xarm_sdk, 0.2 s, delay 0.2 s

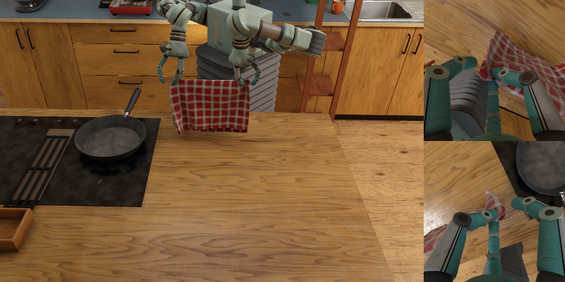R 586 193 258, 39 24 -89, -16 -93 -32, 20, tips 0 -3 143, 33 19 147, -13 6 146. L 400 380 255, -7 6 -100, 96 26 -5, 22, tips 0 5 144, 33 -19 147, -10 -8 146. Camera 1378 1223 980, -55 -57 -62, -72 69 1
right.set_servo_cartesian([585.7, 192.9, 257.9, -160.0, -18.7, -16.7])
right.set_gripper_position(122)
right.move_thumb(0.0, -2.6, 143.3)
right.move_index(32.7, 18.9, 146.7)
right.move_middle(-12.7, 6.2, 146.3)
left.set_servo_cartesian([399.6, 380.2, 255.3, -177.0, -4.4, 105.0])
left.set_gripper_position(129)
left.move_thumb(0.0, 5.1, 144.0)
left.move_index(33.2, -19.1, 146.5)
left.move_middle(-10.1, -8.2, 145.6)

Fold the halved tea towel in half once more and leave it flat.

right.set_servo_cartesian([636.8, 243.7, 250.0, -145.2, -25.5, -22.4])
right.set_gripper_position(35)
right.move_thumb(0.0, 2.7, 140.2)
right.move_index(32.8, 19.0, 146.7)
right.move_middle(1.7, -1.7, 138.5)
left.set_servo_cartesian([451.4, 431.8, 247.3, -177.5, -4.6, 105.0])
left.set_gripper_position(42)
left.move_thumb(0.0, -2.2, 139.8)
left.move_index(33.1, -19.0, 146.6)
left.move_middle(2.1, 1.6, 138.7)
